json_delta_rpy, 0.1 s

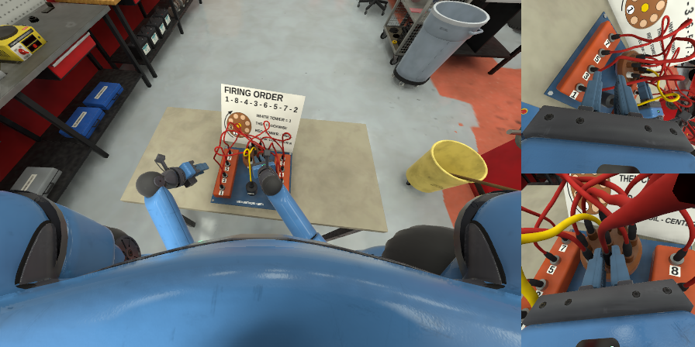R 523 10 138, 83 23 -51, 27 -96 0, 14. L 429 236 214, 62 -35 -70, 28 -74 61, 23. Base. Head 0 63. Camera 92 0 832, 46 0 -89, 0 -100 0

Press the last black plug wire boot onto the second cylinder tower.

{"right": {"position": {"x": 0.0, "y": 0.0, "z": -1.5}, "grip": 0.00}}
